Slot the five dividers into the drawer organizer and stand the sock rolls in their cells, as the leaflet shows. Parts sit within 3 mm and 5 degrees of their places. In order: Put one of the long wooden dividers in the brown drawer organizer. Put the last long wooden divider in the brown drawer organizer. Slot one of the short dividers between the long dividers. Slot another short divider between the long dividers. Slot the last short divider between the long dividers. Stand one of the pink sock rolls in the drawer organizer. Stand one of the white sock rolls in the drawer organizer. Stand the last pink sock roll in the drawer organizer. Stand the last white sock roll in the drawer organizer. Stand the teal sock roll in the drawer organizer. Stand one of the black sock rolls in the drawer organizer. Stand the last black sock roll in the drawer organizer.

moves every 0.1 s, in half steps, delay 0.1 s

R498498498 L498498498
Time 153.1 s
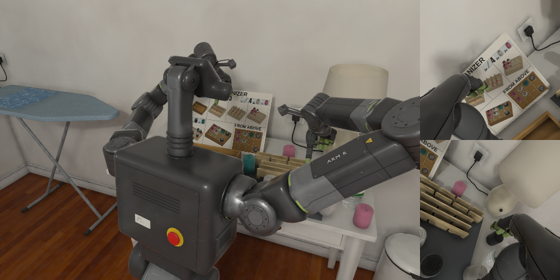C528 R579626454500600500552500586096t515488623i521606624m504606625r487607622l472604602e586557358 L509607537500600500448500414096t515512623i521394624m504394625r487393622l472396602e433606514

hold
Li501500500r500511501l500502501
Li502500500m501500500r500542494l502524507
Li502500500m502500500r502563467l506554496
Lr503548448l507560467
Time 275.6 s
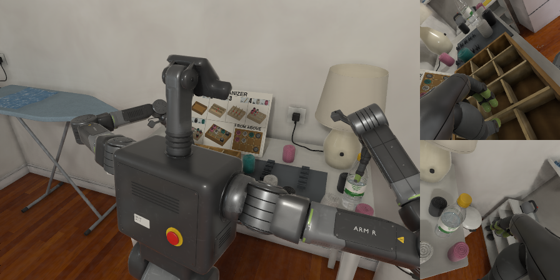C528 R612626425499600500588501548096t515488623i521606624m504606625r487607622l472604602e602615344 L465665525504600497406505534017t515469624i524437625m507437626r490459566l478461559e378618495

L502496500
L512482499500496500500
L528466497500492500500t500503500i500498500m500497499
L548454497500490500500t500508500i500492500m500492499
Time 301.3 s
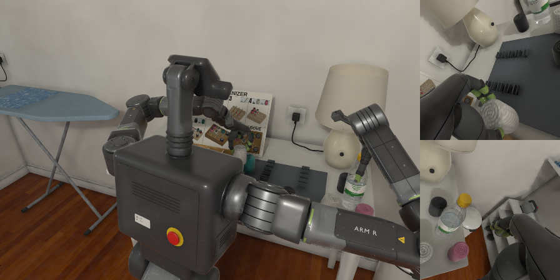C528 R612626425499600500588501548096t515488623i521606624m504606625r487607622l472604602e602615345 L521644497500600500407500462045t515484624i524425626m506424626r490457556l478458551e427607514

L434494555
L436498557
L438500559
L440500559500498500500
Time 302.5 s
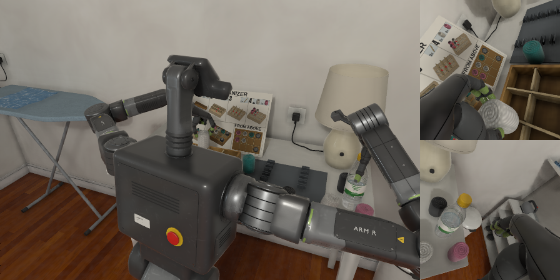C528 R612626425499600500588501548096t515488623i521606624m504606625r487607622l472604602e602615345 L485647535500600500408500462045t515484624i524425626m506424626r490457556l478458551e390611503

L474516521
L485514512
hold
hold
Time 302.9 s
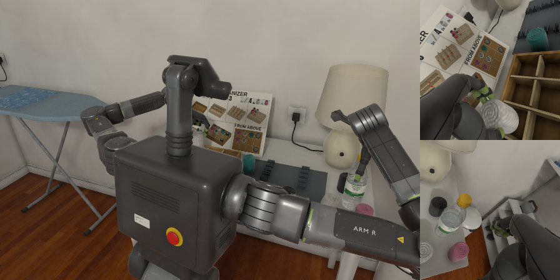C528 R612626425499600500588501548096t515488623i521606624m504606625r487607622l472604602e602615345 L480650539500600500408500461045t515484624i524425626m506424626r490457556l478458551e386613501

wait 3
Lt502488499
L500498498
hold
hold
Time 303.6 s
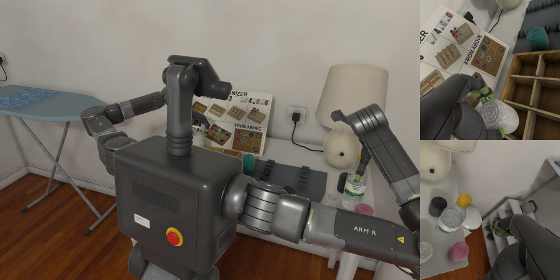C528 R612626425499600500588501548096t515488623i521606624m504606625r487607622l472604602e602615345 L480650539500600500408500461045t515485624i524425626m506424626r490457556l478458551e386613501

hold
L500502498
L500510498
L500518498
L498522498
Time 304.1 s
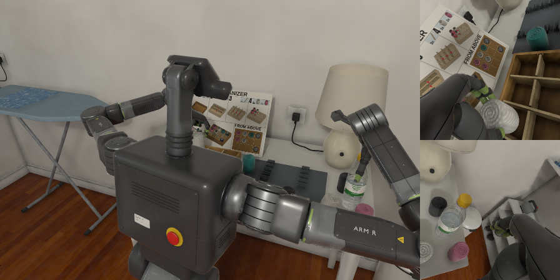C528 R612626425499600500588501548096t515488623i521606624m504606625r487607622l472604602e602615345 L481651539500600500408500461045t516485625i524425626m506424626r490457556l478458551e386613501

L498524498
L498526498
L498526498t500487498
L498524500
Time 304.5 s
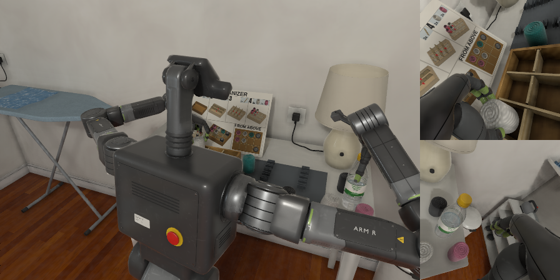C528 R612626425499600500588501548096t515488623i521606624m504606625r487607622l472604602e602615345 L480657539500600500408500461045t516485625i524425626m506424626r490457556l478458551e386615501

L498522500e498500498
L498520500
L500514500
L500510498
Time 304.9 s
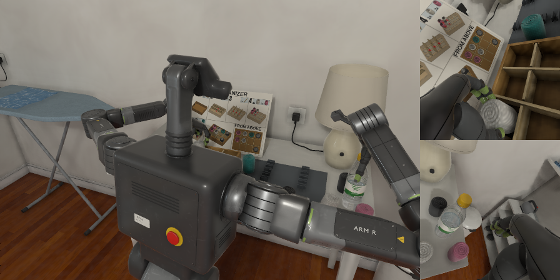C528 R612626425499600500588501548096t515488623i521606624m504606625r487607622l472604602e602614344 L480662539500600500408500461045t515484624i524425626m506424626r490457556l478458551e386615500

L500504498
L498500498
hold
hold
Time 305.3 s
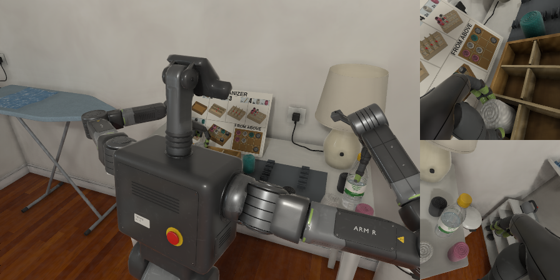C528 R612626425499600500588501548096t515488623i521606624m504606625r487607622l472604602e602614344 L480664539500600500408500461045t515484624i524425626m506424626r490457556l478458551e386616500

hold
L500500498
L500504498
L500506498
L498504498
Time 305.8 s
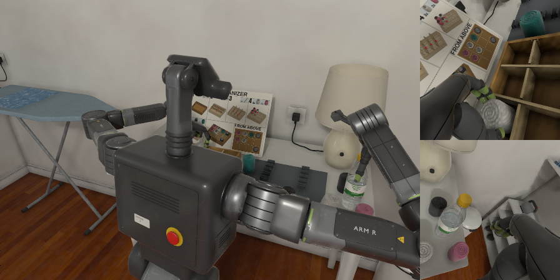C528 R612626425499600500588501548096t515488623i521606624m504606625r487607622l472604602e602614344 L481665539500600500408500461045t515484624i524425626m506424626r490457556l478458551e386616500

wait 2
L498500500
Lt500491499i500505499m500505499
Lt500497500i500502500m500502500
Lt500501500i500499500m500499500
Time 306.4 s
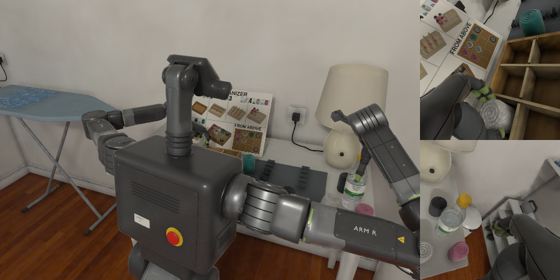C528 R612626425499600500588501548096t515488623i521606624m504606625r487607622l472604602e602614344 L480665539500600500408500461045t515485624i524425625m506424626r490457556l478458551e386616500

Lt500501500i500498500m500498500
Lt500501500i500498500m500498500
Lt500502500i500498500m500498500
Lt500505500i500494500m500494500r500501501l500501501
Lt500506500i500493500m500493500r500503503l500501504
Lt500503500r500502506l500501503
Ll501501505
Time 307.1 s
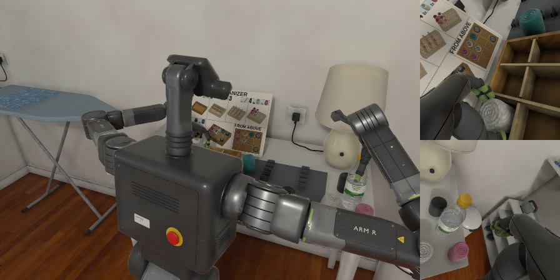C528 R612626425499600500588501548096t515488623i521606624m504606625r487607622l472604602e602614344 L480665539500600500408500461058t515491625i524417626m506418626r490459557l478459553e386616500

Lm500497500r500500503l501501504
Lr500500502l501501504
Lr500500502l500500502
Lr500500502
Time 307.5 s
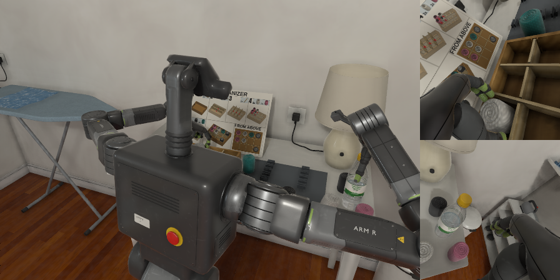C528 R612626425499600500588501548096t515488623i521606624m504606625r487607622l472604602e602614344 L480665539500600500408500461062t515492625i524415626m506414625r490460563l479461558e386616500

Lr500500502l500500501
L500496498r500500502
L500480498m500501500
L496458498
L488442499
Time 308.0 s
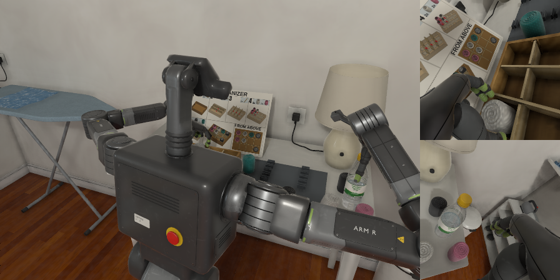C528 R612626425499600500588501548096t515488623i521606624m504606625r487607622l472604602e602614344 L480663539500600500408500461062t515492625i524415626m506415625r490460566l479461560e386616500

L476434501
L448440500
L424448500
L416466501500504500500
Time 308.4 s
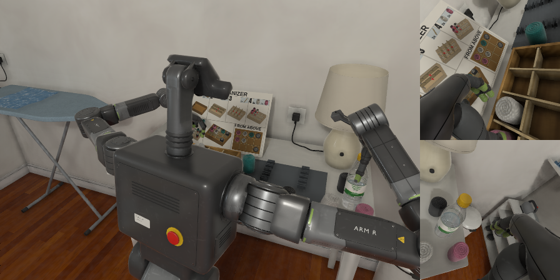C528 R612626425499600500588501548096t515488623i521606624m504606625r487607622l472604602e602614344 L473651539500600500408500461061t515491625i524415626m506415626r490460566l479461560e382613498

L418476501500508500500
L420484503498508500500
L420486505498508500500
L418486505500510500500
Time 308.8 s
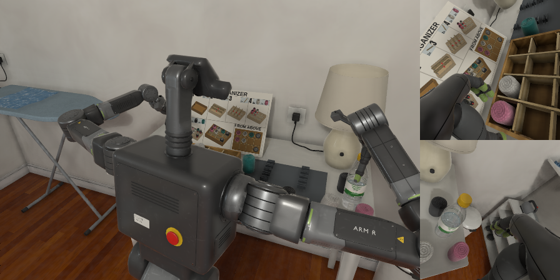C528 R612626425499600500588501548096t515488623i521606624m504606625r487607622l472604602e602614344 L455646540500600500406500466061t515491625i524415626m506415626r490460566l479461560e372611489

L418486503500510500500
L416488501500510500500
L416490503500508500500
L414492503500508502500
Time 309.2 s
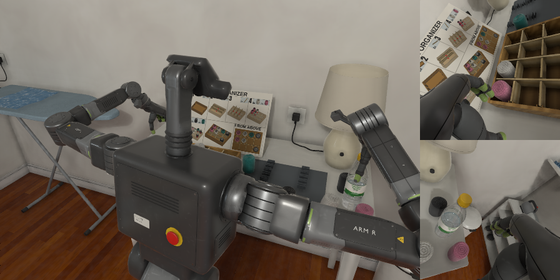C528 R612625425499600500588501548096t515488623i521606624m504606625r487607622l472604602e602614344 L438644540501600500404501473061t515491625i524415626m506415626r490460566l479461560e364610480

L414492501498510502500
L412492502498510500500
L410494502500508500500
L416496503500508500500e488504479
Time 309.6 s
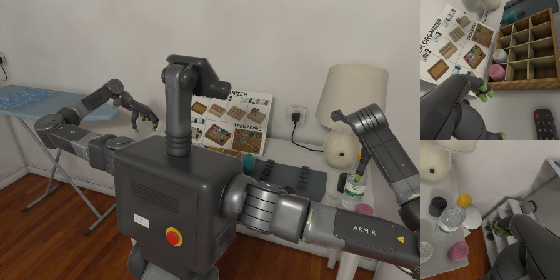C528 R612625425499600500588500548096t515488623i521606624m504606625r487607622l472604602e602614344 L419642541501600500402501479061t515491625i524415626m506415626r490460566l479461560e360608473

L424498502500508500500
L442498502500506502500
L460496500500504502500
L482498500
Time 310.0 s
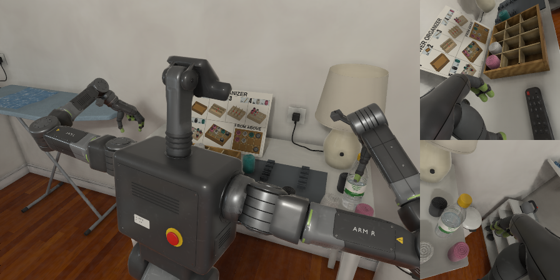C528 R612625425500600500588500548096t515488623i521606624m504606625r487607622l472604602e602615345 L404642542501600501401501484061t515491625i524415626m506415626r490460566l479461560e357609469

hold
L502500500
hold
hold
hold
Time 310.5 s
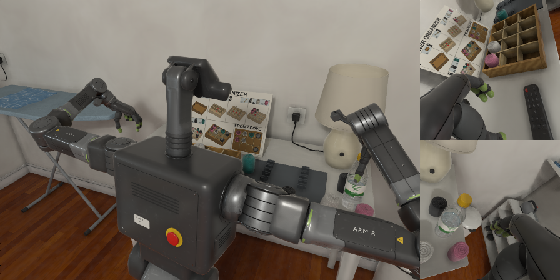C528 R612625425500600500588500548096t515488623i521606624m504606625r487607622l472604602e602615345 L403642542500600500401500485061t515491625i524415626m506415626r490460566l479461560e357609469

hold
L502498500
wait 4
Ri501500500r500492501l500499501
Ri502500500m501500500r500462496l502480507
Rm502500500r502438471l505448498
Ri502500500r502449450l507439471
Rr503477453l505462452
